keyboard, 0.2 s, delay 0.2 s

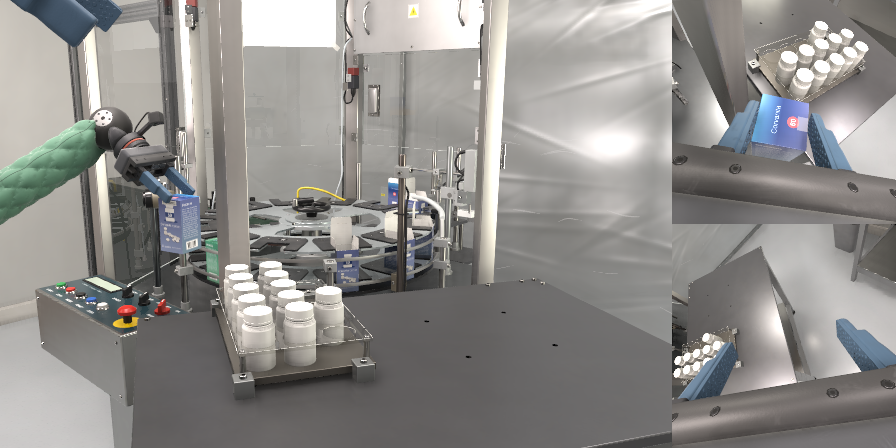R -162 -46 423, 71 66 24, 19 15 -97, 110. L -311 203 1198, 72 58 -38, -47 0 -88, 54. Camera 422, 0 22 98, 100 0 0

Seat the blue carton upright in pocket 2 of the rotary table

L> d14 f8 w44 q2 x5
